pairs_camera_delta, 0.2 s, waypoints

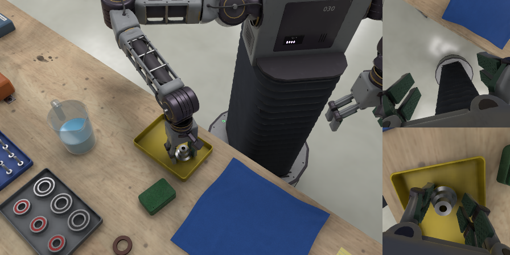R -28 75 988, -1 58 81, -92 32 -24, 56. L 406 -16 781, 0 58 81, -99 8 -6, 112. Camera 879, 0 -58 -81

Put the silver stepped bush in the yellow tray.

R: position x=-1 y=-4 z=-6 rotation rx=-0.1 ry=+0.1 rz=+0.0 grip=+4 | L: position x=+0 y=+0 z=+0 rotation rx=-0.1 ry=+0.0 rz=+0.0
